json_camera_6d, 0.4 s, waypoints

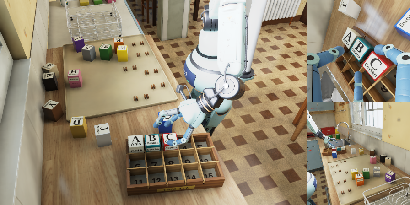R 39 91 842, -73 54 42, 68 48 56, 68, tips 0 -40 146, 38 21 147, -37 20 146. Base. Camera 764, 0 -73 -68
{"arm": {"position": [0.039, 0.091, 0.842], "rotation": [-0.100, -0.695, 0.712, 0.675, 0.478, 0.562], "gripper": 0.068, "thumb": [0.000, -0.040, 0.146], "index": [0.038, 0.021, 0.147], "middle": [-0.037, 0.020, 0.146]}, "base": [0.000, 0.000, 0.000]}

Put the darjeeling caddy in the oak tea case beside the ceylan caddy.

{"arm": {"position": [-0.119, 0.046, 0.857], "rotation": [-0.109, -0.685, 0.720, 0.715, 0.448, 0.536], "gripper": 0.073, "thumb": [0.000, -0.045, 0.146], "index": [0.039, 0.022, 0.147], "middle": [-0.039, 0.022, 0.146]}, "base": [0.000, 0.000, 0.000]}
